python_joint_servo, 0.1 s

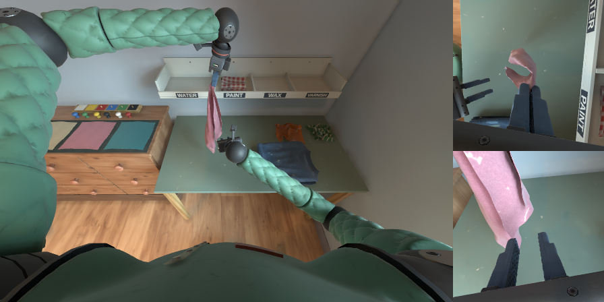R joints 22 26 -51 125 -6 -74 47, 675 6 1023, 81 22 -54, 26 -97 0, 26. L joints 100 28 -95 101 88 -100 151, 778 54 1279, 10 24 -97, 98 -18 5, 2. Torso joints 868. Base. Head 0 52. Camera 140 0 1620, 61 0 -79, 0 -100 0
right.servo_j([0.383, 0.453, -0.896, 2.181, -0.096, -1.292, 0.814])
right.gripper.move(0.026)
left.servo_j([1.742, 0.495, -1.659, 1.763, 1.539, -1.738, 2.643])
left.gripper.move(0.002)
torso.move(0.868)
base.move(0.000, 0.000, 0.000)
head.move(0.000, 0.906)

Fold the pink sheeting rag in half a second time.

right.servo_j([0.396, 0.433, -0.888, 2.127, -0.118, -1.257, 0.827])
left.gripper.move(0.000)
torso.move(0.869)
